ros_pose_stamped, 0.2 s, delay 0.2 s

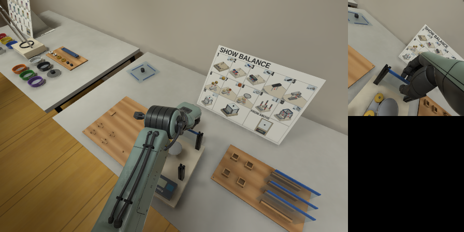R 572 335 134, 6 3 -100, 92 38 7, 18, tips 19 38 148, 31 75 150, 8 75 150, -14 48 79. Base. Camera 347 68 661, 34 50 -79, 80 -60 -3
pose: {position: {x: 0.5719, y: 0.3346, z: 0.1335}, orientation: {x: 0.556, y: 0.830, z: 0.030, w: 0.018}}
gripper: {position: 0.0175}
thumb: {thumb_x: 0.0195, thumb_y: 0.0380, thumb_z: 0.1481}
index: {index_x: 0.0309, index_y: 0.0747, index_z: 0.1497}
middle: {middle_x: 0.0080, middle_y: 0.0746, middle_z: 0.1496}
ring: {ring_x: -0.0135, ring_y: 0.0484, ring_z: 0.0793}
base: {forward: 0.0000, left: 0.0000, turn_left: 0.000}

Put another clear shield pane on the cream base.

pose: {position: {x: 0.5728, y: 0.3347, z: 0.1510}, orientation: {x: 0.556, y: 0.830, z: 0.030, w: 0.018}}
gripper: {position: 0.0170}
thumb: {thumb_x: 0.0195, thumb_y: 0.0381, thumb_z: 0.1481}
index: {index_x: 0.0309, index_y: 0.0748, index_z: 0.1497}
middle: {middle_x: 0.0080, middle_y: 0.0741, middle_z: 0.1496}
ring: {ring_x: -0.0136, ring_y: 0.0484, ring_z: 0.0794}
base: {forward: 0.0001, left: 0.0000, turn_left: 0.000}
